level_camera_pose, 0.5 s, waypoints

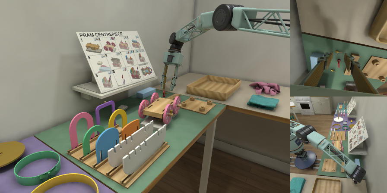R 162 405 1332, -19 94 -29, 83 0 -55, 52. Base. Camera 462, 0 34 94, 100 0 0
R540601583481594471583500445052 B500500500

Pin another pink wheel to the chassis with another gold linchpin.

R539608581482594471584500446052
